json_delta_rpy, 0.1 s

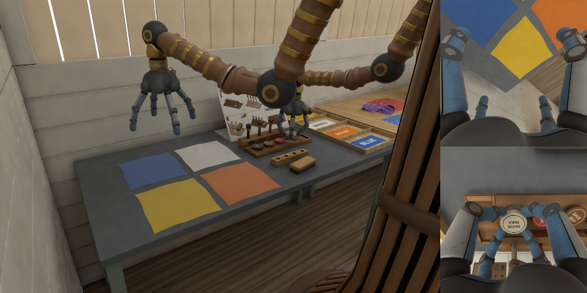R 644 -184 67, 0 0 -100, 72 70 0, 49, tips 0 -33 179, 33 0 179, 0 36 179, -35 0 179. L 559 526 298, 0 0 -100, 0 -100 0, 195, tips 0 110 179, 110 0 179, 0 -110 179, -110 0 179. Base. Camera -364 844 640, 78 -46 -42, -51 -86 -1

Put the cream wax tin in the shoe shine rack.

{"right": {"position": {"x": 0.4, "y": 0.1, "z": -3.7}, "grip": 0.17}}
